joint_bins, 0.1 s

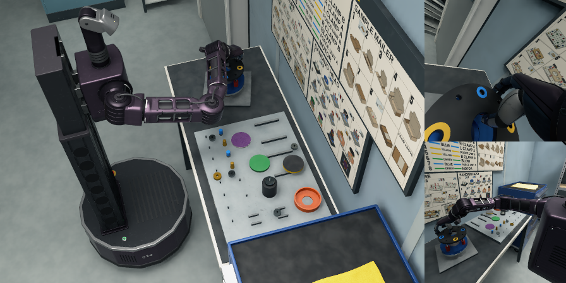R joints 78 16 -78 93 -131 64 -136, 553 104 128, 11 9 -99, 80 59 15, 43, tips 13 11 104, 21 67 105, 5 67 105, -9 36 47, -18 35 42. Torso joints 536. Base. Camera 129 -1400 1577, 12 61 -78, 96 -28 -7

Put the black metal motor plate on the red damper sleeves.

127 128 128 128 126 127 128 90 128 128 128 128 128 128 128 128 128 128 128 128 128 128 128 128 128 128 128
